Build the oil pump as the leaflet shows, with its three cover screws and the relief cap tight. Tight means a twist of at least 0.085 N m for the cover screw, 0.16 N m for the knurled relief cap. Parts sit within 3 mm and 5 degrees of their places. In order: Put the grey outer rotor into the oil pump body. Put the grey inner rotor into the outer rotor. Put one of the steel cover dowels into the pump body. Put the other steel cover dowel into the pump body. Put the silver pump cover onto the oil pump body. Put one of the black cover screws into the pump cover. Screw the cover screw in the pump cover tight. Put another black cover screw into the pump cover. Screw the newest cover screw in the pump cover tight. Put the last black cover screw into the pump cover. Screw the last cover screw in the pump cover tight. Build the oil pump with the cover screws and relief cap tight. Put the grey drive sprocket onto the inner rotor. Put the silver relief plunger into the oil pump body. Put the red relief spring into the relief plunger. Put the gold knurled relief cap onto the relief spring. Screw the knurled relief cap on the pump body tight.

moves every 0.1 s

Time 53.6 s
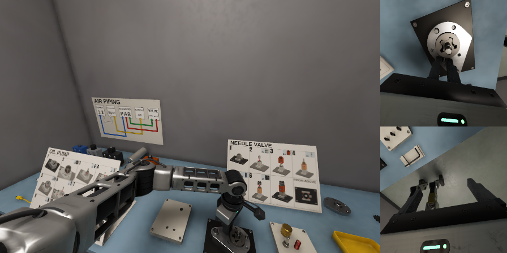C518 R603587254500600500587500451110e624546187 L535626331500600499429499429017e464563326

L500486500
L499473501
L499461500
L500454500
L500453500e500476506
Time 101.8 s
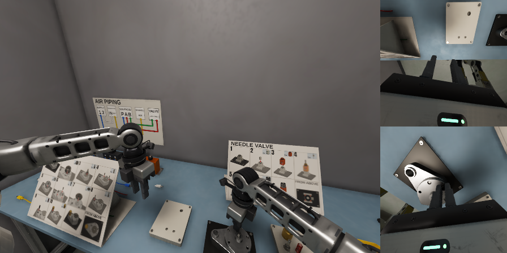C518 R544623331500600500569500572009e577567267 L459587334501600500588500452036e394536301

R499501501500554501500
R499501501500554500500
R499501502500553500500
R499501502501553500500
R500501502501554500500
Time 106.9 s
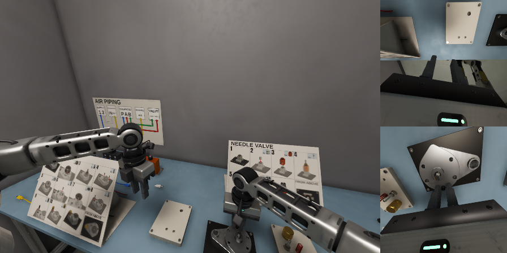C518 R544623331500600500404500527015e579560269 L459587334501600500588499452036e394536301

R500500500500478500500
hold
hold
R499500500500500501500
R499500500500500501485
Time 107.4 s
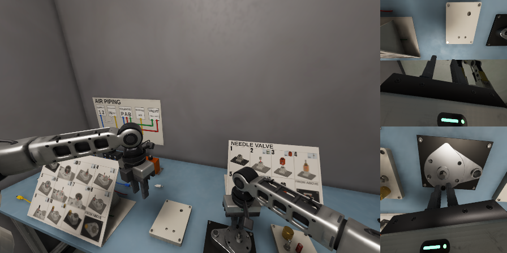C518 R544623332500600500400500497015e579559269 L459587334501600500588499452036e395536301

R500500499500500500500
hold
L500500500
R499500499500504500500
R499500499500523500500
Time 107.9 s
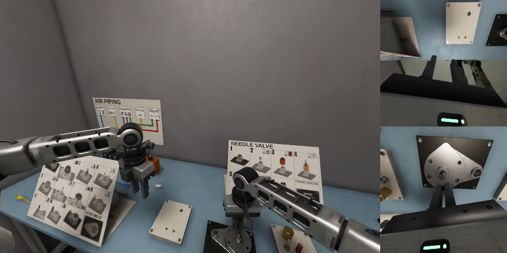C518 R544623331500600500400500503009e579559269 L459587334501600500588499452036e394536301

R499500499500543500500
R499500499500554500500
R499500500499557500500e497503499
R499500500499557500500
R499500500500556500500
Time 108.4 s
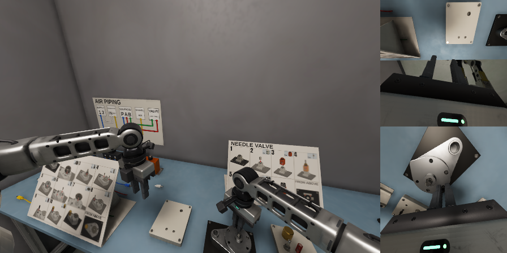C518 R544623331500600499447501585009e578562269 L459587334501600500588500452036e394536301

R499500500500556500500
R499500500500556500500
R499500500500556500500e499503499
R499500500501556500500
R499500500501556500500
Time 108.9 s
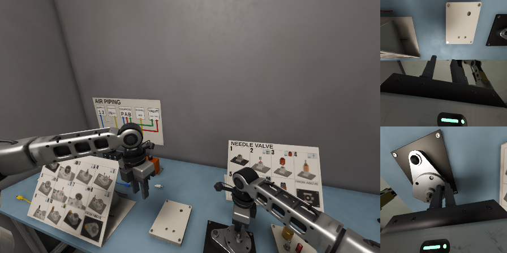C518 R544623331500600500546500589009e578564268 L459587334500600500587499452036e394536301

R499500500500556501500
R499500501500556501500
R499500501500556500500
R499500501500556500500
R499500501500556500500e497504499
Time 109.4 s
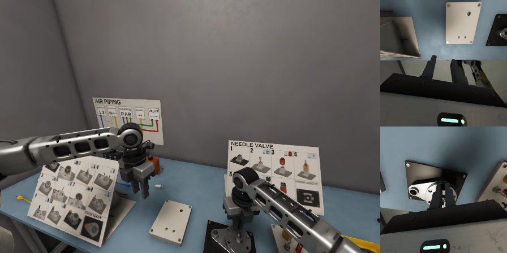C518 R544623331500600500600500506009e576569267 L459587334501600500588499452036e395536301

R499500501501556500500
R499500501501556500500
R499500501500556500500
R500500501500556500500
R500500500501556500500
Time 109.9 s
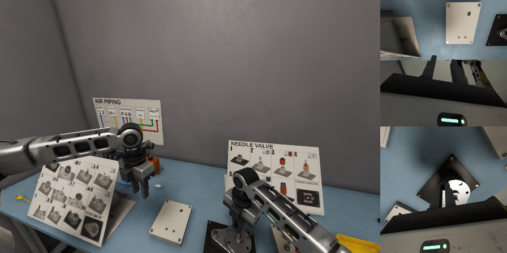C518 R544623331500600500557500418009e573572266 L459587334501600500588499452036e395536301

R500500500501556500500e495507498
R500500500500556500500
R500500500500556500500
R500500500500556500500
R500500500500552500500
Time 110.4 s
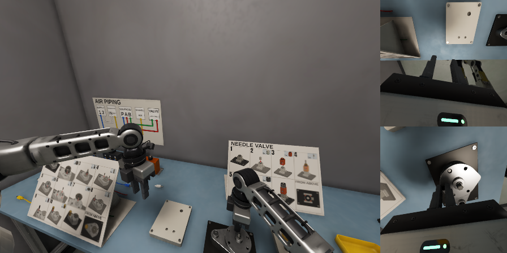C518 R544624331500600500459500409009e569577264 L459588334501600500587499452036e395536301

R500500500500533500500e497503500
hold
hold
hold
R500500500500500500514
R500500500500500500507
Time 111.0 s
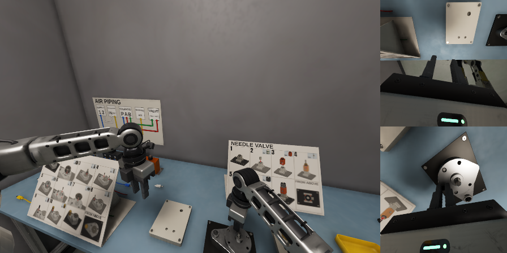C518 R544623331500600500442500419010e568577264 L459587334501600500588499452036e395536301

hold
hold
R500500500500488500500
R500499500500467500500
R500499500500453500500
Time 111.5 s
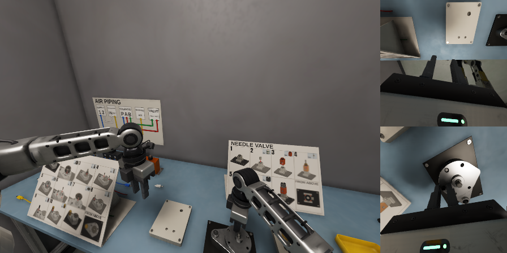C518 R544623331500600500461500408016e569577264 L459587334501600500588499452036e395536301

R500500500500448500500
R500500500500447500500
R500500500500446500500e509490503
R500500500500446500500
R501500500500447500500
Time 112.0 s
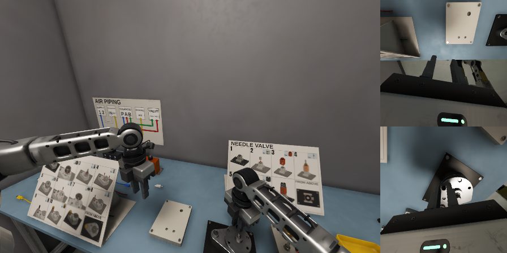C518 R544623331500600501555500416016e573572265 L459587334501600500587499452036e395536301

R500500500499447500500
R500500500499447500500
R500500500500446500500
R500500500500446501500
R500499500500447500500
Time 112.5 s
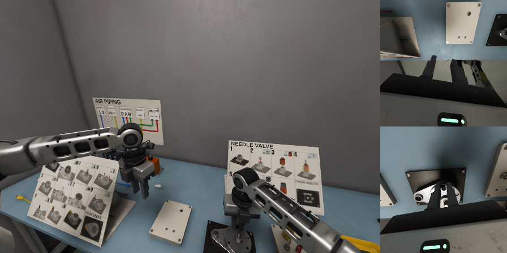C518 R544623331500600500600500499016e575569266 L459587334501600500587499452036e395536301

R500500500500447500500e505491503
R499500500500447500500
R500500500500447500500
R500500500500446500500
R500500500500446500500
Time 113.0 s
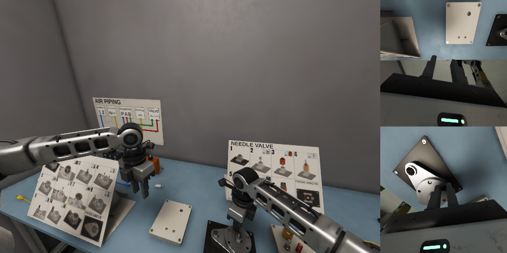C518 R544623331500600500564500577016e577565267 L459587334501600500588499452036e395536301

R500500500500447500500
R500500500500447500500
R500500500500447500500e503492502
R500500500500447500500
R501500500500447500500
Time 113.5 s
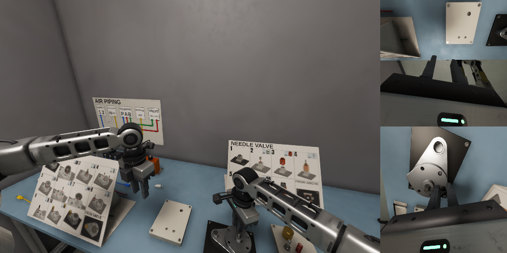C518 R544623331500600500462500593016e579562268 L459587334501600500588499452036e395536301

R500500500500446500500
R500500500500446500500
R500499500500447500500
R500499500500447500500
R500500500500446500500e501493502
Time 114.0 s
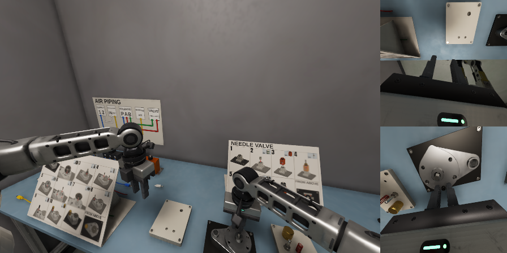C518 R544623331500600500402500520016e579560269 L459587334501600500588499452036e395536301

R500500500500458500500
R500500500500479500500
hold
hold
R500500500500501500485
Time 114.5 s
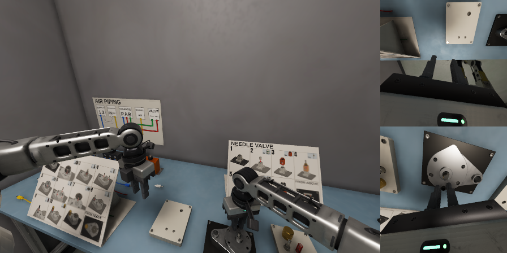C518 R544623331500600500402500481016e579559269 L459587334501600500587499452036e395536301

hold
hold
hold
R499500500500504500500
R499500500500523500500
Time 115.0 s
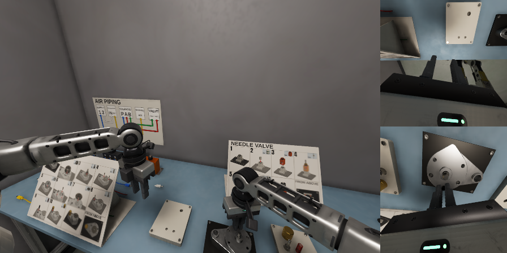C518 R544623331500600500401500488009e579559269 L459587334501600500588499452036e394536301

R499500500500543500500
R499500500500553500500
R499500500500556500500
R499500500500556500500e499503499
R499500500500556500500
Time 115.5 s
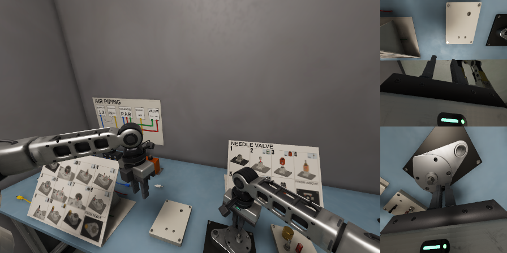C518 R544623331500600500435500576009e579561269 L459587334501600500588499452036e394536301

R499500500500556500500
R499500500500556500500
R500500500500556500500
R500500500500556500500e499503499
R500500500500556500500
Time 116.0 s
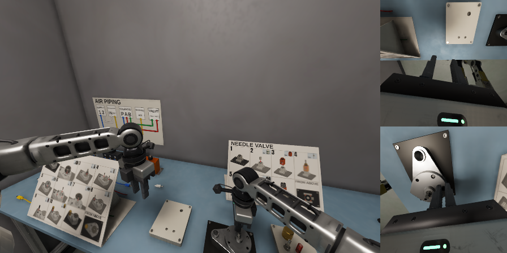C518 R544623331500600500532500595009e578564268 L459587334501600500588499452036e395536301

R500500500500556500500
R500500500500556500500
R500500500501555500500
R500500500500555500500
R500500500500556500500e497505499
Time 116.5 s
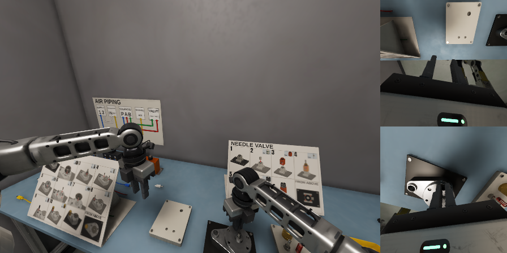C518 R544623331500600500598500522009e576568267 L459587334501600500588499452036e395536301

R500500500500556500500
R500500500500556500500
R500499500500556500500
R499499500500556500500
R499499500500556500500e496506498
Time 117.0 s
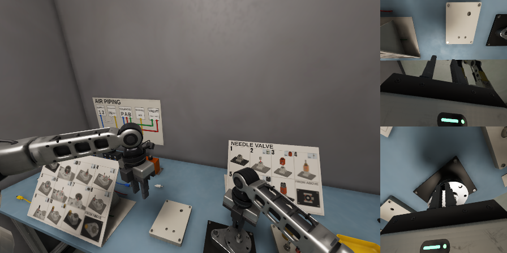C518 R544623331500600500569500427009e574572266 L459587334501600500588499452036e394536301

R499499500500556500500
R499499500500556500500
R499499500500556500500
R499499500500556500500
R499499500500552500500e494505498
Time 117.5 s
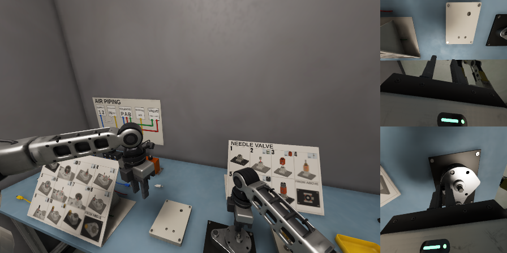C518 R544623331500600500473500404009e570576264 L459587334501600500588499452036e395536301

R499499500500533500500
hold
hold
hold
R499499500500500500514
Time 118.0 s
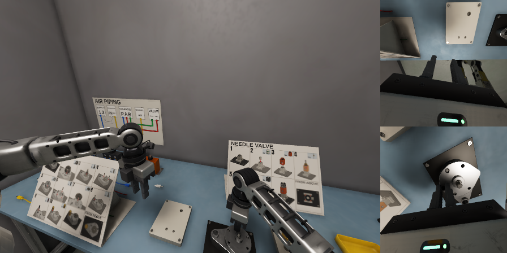C518 R544623331500600500455500411010e569576264 L459587334500600500587500452036e394536301

R499499500500500500506
hold
hold
R501501500500487500500
R501501500500466500500
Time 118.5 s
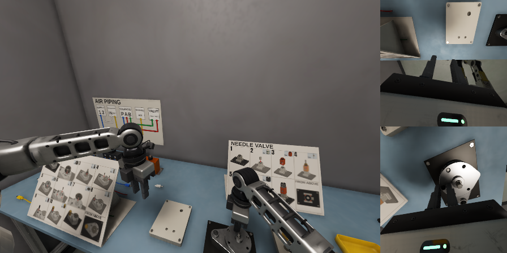C518 R544623331500600500468500405015e569576264 L459587334501600500588499452036e395536301

R501500500500450500500
R500500500500445500500
R500499500500444500500
R500500500500444501500e509491502
R500500500500444501500
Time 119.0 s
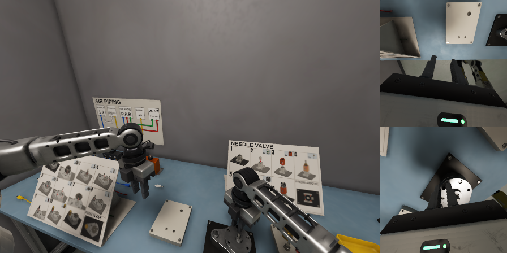C518 R544623331500600500563500422015e573572265 L459587334501600500588499452036e395536301

R500500500500444500500
R500500500500444500500
R500500500500444500500
R500500500500445500500
R500499500500445500500e505490503
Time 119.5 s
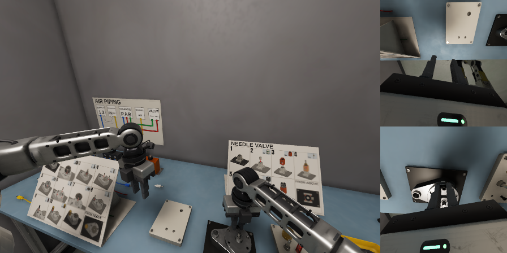C518 R544623331500600500599500514015e576569266 L459587334501600500588499452036e395536301

R500500500500444500500
R500500500500444500500
R500500500500444500500
R500499500500444500500
R500500500500444500500
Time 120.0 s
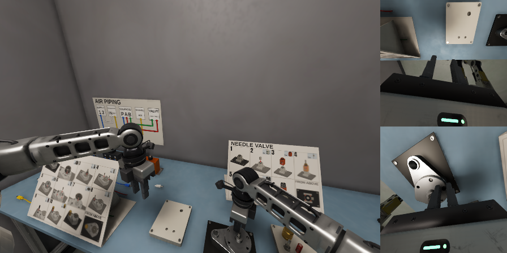C518 R544623331500600500539500592015e578565267 L459587334501600500588499452036e395536301

R500501500500444500500
R501500500500444500500e504491502
R501500500500444500500
R500500500500444500500
R499500500500444500500
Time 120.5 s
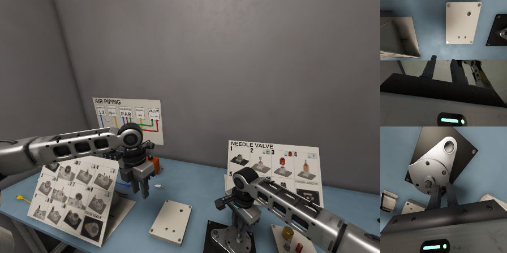C518 R544623331500600500441500581015e579562268 L459587334501600500588499452036e395536301

R500499500500444500500
R500499500500445500500
R500500500500445500500
R500500500500444500500
R500500500500456500500e501494502
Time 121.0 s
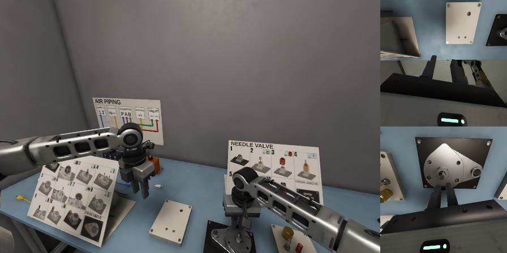C518 R544623331500600500400500493015e579560269 L459587334501600500588499452036e395536301

R500500500500478500500
hold
hold
hold
R501500500500500500485
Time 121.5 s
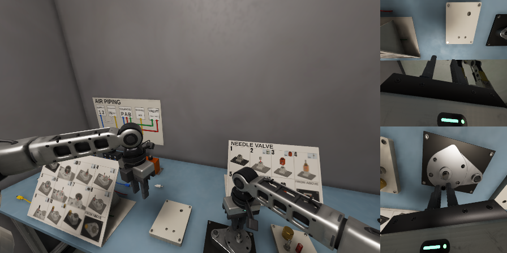C518 R544623331500600500402500482014e579559269 L459587334501600500588499452036e395536301

hold
hold
hold
R500500500500504500500
R500500500500523500500
R500500500500544500500
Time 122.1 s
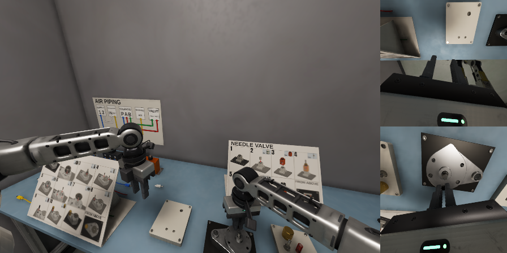C518 R544623331500600500400500496009e579559269 L459587334501600500588499452036e395536301

R500500500500554500500
R500500500500555500500
R500500500500556500500e499502500
R500500500500556500500
R500500500500556500500
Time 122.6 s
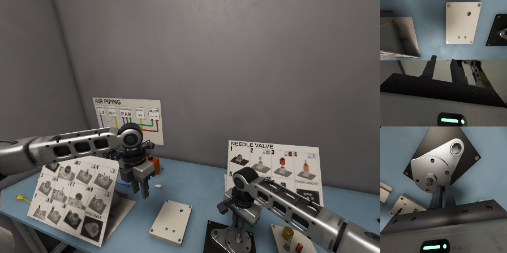C518 R544623331500600500444500583009e579561268 L459587334501600500588499452036e395536301

R500500500500556500500
R500500500500556500500
R500500500500556500500
R500500500500556500500e498504499
R500500500500555500500
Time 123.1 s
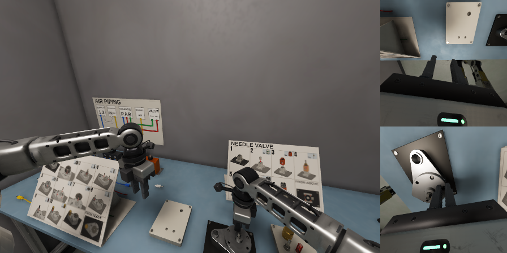C518 R544623331500600500542500591009e578565268 L459587334501600500588499452036e395536301

R500500500500556500500
R500500501500556500500
R500500501500556500500
R500500500500556500500e498505499
R500500500500556500500
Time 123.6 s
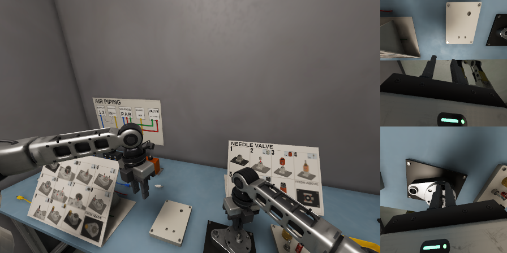C518 R544623331500600500599500511009e576568267 L459587334501600500588499452036e395536301

R500500500500556500500
R500500500500556500500
R500500500500555500500
R500500500500555500500
R500500500500556500500e496505498
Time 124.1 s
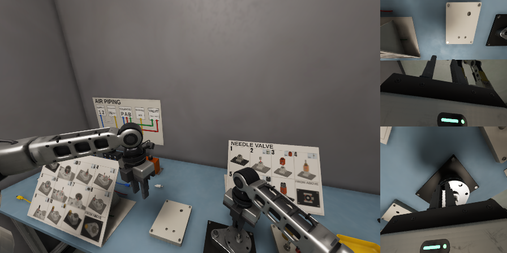C518 R544623331500600500561500421009e573572265 L459587334501600500588499452036e395536301

R500500500500556500500
R500500500500556500500
R500500500500556500500
R500500500500552500500
R500500500500533500500
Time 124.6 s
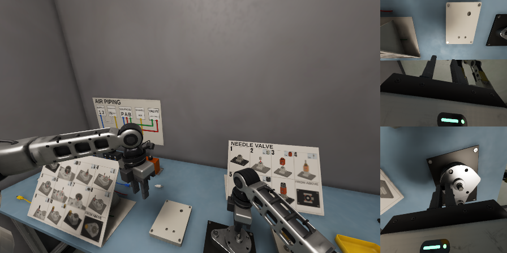C518 R544623331500600500465500406009e570576264 L459588334501600500587499452036e395536301

hold
R500500500500502500500
hold
hold
R500500500500500500514
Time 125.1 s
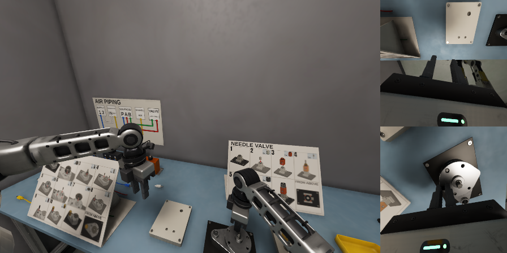C518 R544623331500600500455500411009e569577264 L459588334501600500587499452036e395536301

R500500500500500500506
hold
hold
R500500500500496500500
R500499500500477500500e506494502
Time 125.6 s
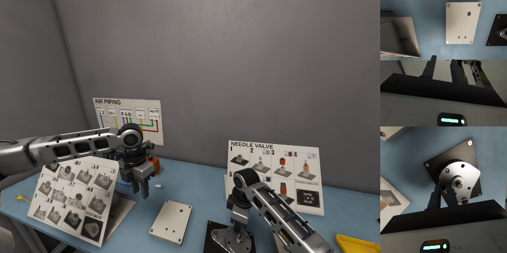C518 R544623331500600500457500410015e569577264 L459588334501600500588499452036e395536301

R500499500500456500500
R500500500500446500500
R500500500500444500500
R500500500500444500500
R500500500500444500500
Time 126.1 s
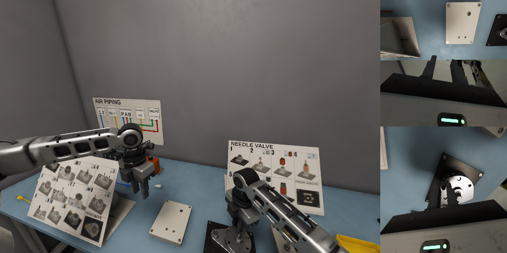C518 R544623331500600500546500411015e573573265 L459588334501600500588499452036e395536301

R500500500500444500500e507491503
R500500500500445500500
R501500500500445500500
R500500500500444500500
R500500500500444500500
